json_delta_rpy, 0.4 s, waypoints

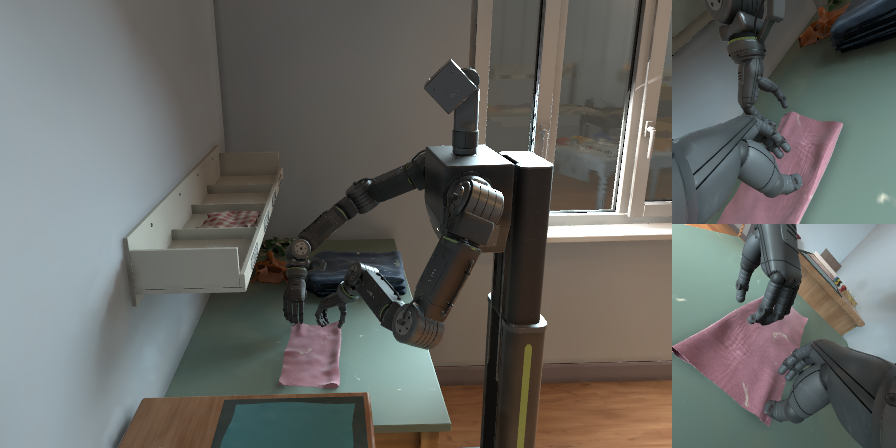R 496 -152 44, 0 0 -100, 11 99 0, 36, tips 13 15 105, 18 64 105, 3 64 105, -11 64 103, -23 66 92. L 399 -81 56, 4 -2 -100, -87 50 -4, 30, tips 13 -18 104, 18 -61 105, 4 -61 105, -11 -62 102, -23 -63 92. Base. Camera 425 1479 867, -3 -95 -31, -100 3 -2

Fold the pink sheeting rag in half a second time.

{"right": {"position": {"x": 4.6, "y": 0.0, "z": -1.7}, "rotation": {"roll": -0.1, "pitch": 0.0, "yaw": 0.0}, "thumb": {"thumb_x": -0.6, "thumb_y": 0.1, "thumb_z": 0.0}, "little": {"little_x": 0.0, "little_y": 0.2, "little_z": 0.0}}, "left": {"position": {"x": -11.9, "y": -72.9, "z": -14.9}, "rotation": {"roll": 1.5, "pitch": 2.0, "yaw": 8.8}, "thumb": {"thumb_x": 0.1, "thumb_y": 0.3, "thumb_z": 0.0}, "index": {"index_x": 0.0, "index_y": -0.2, "index_z": 0.0}, "middle": {"middle_x": 0.0, "middle_y": 0.9, "middle_z": -0.5}, "ring": {"ring_x": 0.0, "ring_y": 0.1, "ring_z": 0.0}, "little": {"little_x": 0.1, "little_y": 0.0, "little_z": 0.0}}, "base": {"forward": 0.1, "left": 0.0, "turn_left": 0.0}}
